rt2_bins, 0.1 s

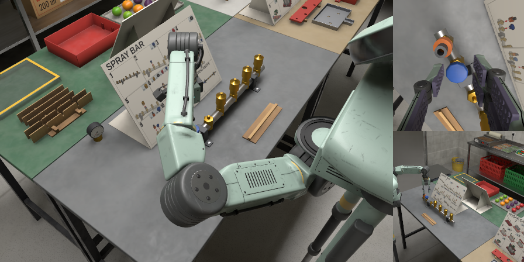R 594 26 139, 0 0 -100, 89 -46 0, 40. Base. Camera 191 548 830, 38 -55 -75, -82 -58 0

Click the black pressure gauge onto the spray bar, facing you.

0 138 144 131 128 128 133 169 128 128 128
